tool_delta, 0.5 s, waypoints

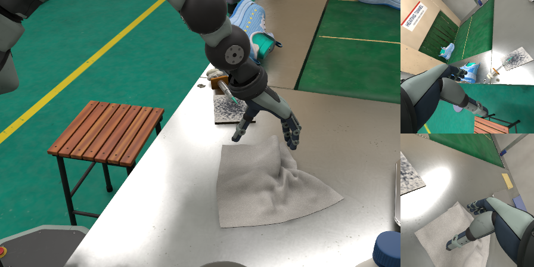R 92 497 673, -17 99 -3, 98 17 12, 81, tips 13 -10 103, 18 89 104, 3 89 105, -11 90 102. L -108 307 941, 0 100 0, -90 0 -43, 81, tips 13 10 103, 18 -89 104, 3 -89 105, -11 -90 102. Camera 543, -3 58 81, 100 5 0

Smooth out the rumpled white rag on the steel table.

R499500513501501500500 L500500500500500500500
